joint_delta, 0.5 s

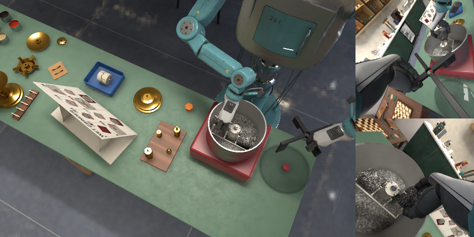R joints 60 19 -77 97 28 -90 69, 480 -60 248, -9 -11 -99, 100 1 -9, 53, tips 16 11 124, 22 79 125, 5 80 126. L joints 44 52 -29 107 72 -77 -9, 477 264 373, 0 1 -100, -72 69 0, 8, tips 15 -35 125, 20 -59 125, 4 -58 125. Torso joints 437. Base. Camera 987 14 1360, -35 -20 -92, -47 88 -2

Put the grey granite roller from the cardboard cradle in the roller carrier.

R488500480486485526513485t502528495i499483497m499490498 L500501501501501500500492t501475490i499514495m500510495
